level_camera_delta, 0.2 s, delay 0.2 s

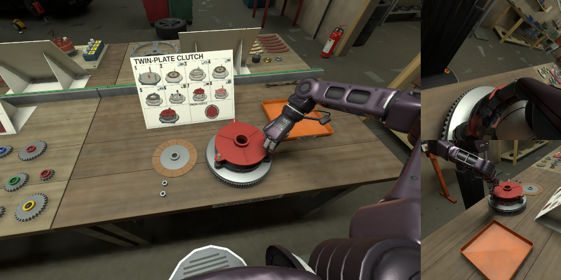R 208 470 335, -1 100 0, -81 -1 -59, 10, tips 14 28 104, 21 52 105, 5 50 104, -8 36 47, -18 35 43. Base. Head -13 52. Camera 1447, 0 79 62, 100 0 0

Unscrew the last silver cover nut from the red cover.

R499501499501424499490t500511497i498492498m500497499r500500500l500500500 B500500500
